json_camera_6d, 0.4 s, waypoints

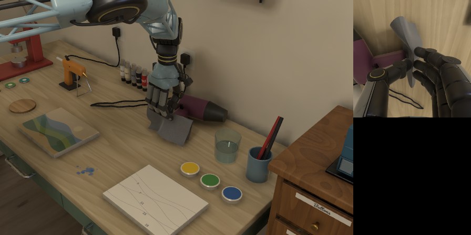R -32 -26 1303, -2 85 53, -72 36 -59, 0, tips 0 -11 175, 30 12 178, 0 12 176, -30 13 178. Camera 1534, 2 -84 -53
{"arm": {"position": [-0.032, -0.026, 1.303], "rotation": [0.691, 0.395, -0.605, -0.723, 0.357, -0.592], "gripper": 0.000, "thumb": [0.000, -0.011, 0.175], "index": [0.030, 0.012, 0.178], "middle": [0.000, 0.012, 0.176], "ring": [-0.030, 0.013, 0.178]}}

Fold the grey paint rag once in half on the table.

{"arm": {"position": [-0.030, -0.030, 1.301], "rotation": [0.705, 0.388, -0.593, -0.709, 0.366, -0.603], "gripper": 0.000, "thumb": [0.000, -0.006, 0.172], "index": [0.030, 0.012, 0.178], "middle": [0.000, 0.003, 0.172], "ring": [-0.030, 0.013, 0.178]}}
